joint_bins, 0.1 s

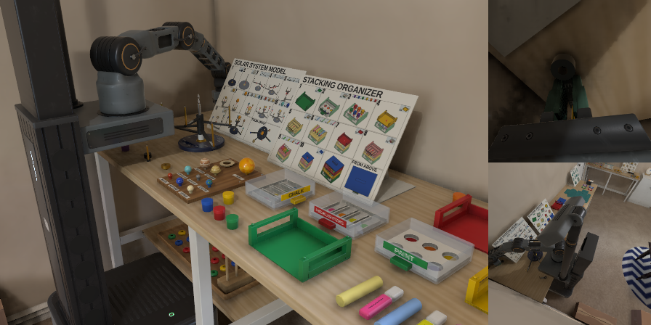R joints -27 78 48 -3 52 138, 612 269 780, 5 -2 -100, -94 34 -5, 12. Torso joints 544. Base. Camera -404 -1303 1285, 54 76 -37, 81 -58 -2

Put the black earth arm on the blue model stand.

127 119 138 128 127 129 0 128 128 128 128
